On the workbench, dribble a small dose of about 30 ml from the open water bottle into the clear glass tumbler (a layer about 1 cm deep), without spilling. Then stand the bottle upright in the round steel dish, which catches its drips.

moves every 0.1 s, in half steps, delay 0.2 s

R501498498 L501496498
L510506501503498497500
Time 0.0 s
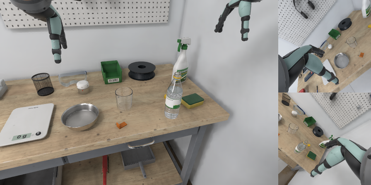C533 R566524366500600499472501596080t513490603i518589604m503589605e627457299 L455531342501600499529499404080t513510603i518411604m503411605e423518264

L525520506509492492500
L543540516515486486500
R503496497 L563562525522480478500
L579574530526478473500
L586578533529478470500
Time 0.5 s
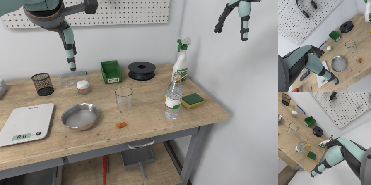C533 R565524366501600499472501596080t513490603i518589604m503589605e627457299 L462538346508599508537504407080t513510603i518411604m503410605e423522265

L588576533529480470500e538596525
L588574533529482470500
L590574534527484469500
L590574534527486469500
L590574534525488468500
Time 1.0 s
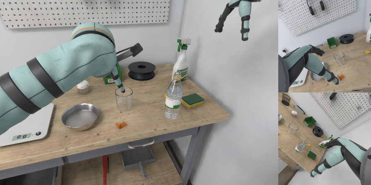C533 R566524366501600499472501596080t513490603i518589604m503589605e627457299 L486559356532588535556513418080t513510603i518411604m503410605e432545272

L589572536525490468500e571580507
L589570538524490466500e574570505
L586572539523492463500e577562502
L582568539518496464500e575552502
L573558534515498467500e570538504
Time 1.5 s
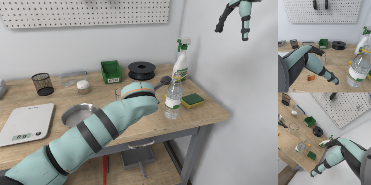C533 R566524366500600499472501596080t513490603i518589604m503589605e627457299 L511579367551565557568509428080t513510603i518411604m503410605e451568275

R499498497 L555544526511500472500
L534526519508500482500
L515512511503500490500
L503502503501500496500
L501498498
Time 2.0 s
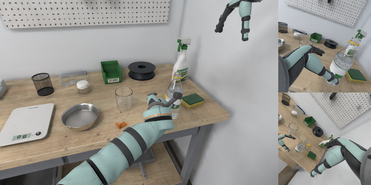C533 R566524366500600499472501596080t513490603i518589604m503589605e627457299 L527591376564544563570500429080t513510603i518411604m503410605e467577275

L499498497
hold
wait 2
L497494497
hold
hold
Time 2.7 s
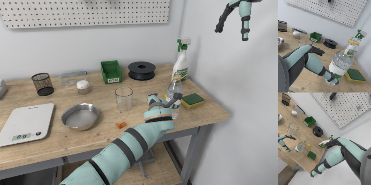C533 R566524366500600499472501596080t513490603i518589604m503589605e627457299 L528591376565543563570499429080t513510603i518411604m503410605e468577276

L501498498
L510504509
L522512524
L532520536
L539526540500498500500e556482533
L541526537
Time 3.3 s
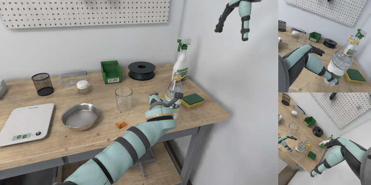C533 R566524366500600499472501596080t513490603i518589604m503589605e627457299 L530593379565543563570499429080t513510603i518411604m503410605e472577277

L537522533t500498501i500502501m500503500
L526514523t500495501i500505501m500505500
L515506513m500505500
L504502506t500494500i500505500m500505500
L500498500t500494500i500505500m500505500
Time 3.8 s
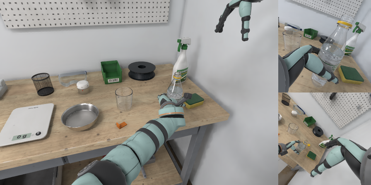C533 R566524366500600499472501596080t513490603i518589604m503589605e627457299 L540600389564543563570499429080t513508604i518413605m503413605e486572285

Lt500494500i500505500m500505500
Lt500494500i500505500m500505500
Lt500494500i500505500m500505500
Lt500494500i500505500m500505500
Lt500494500i500505500m500505500
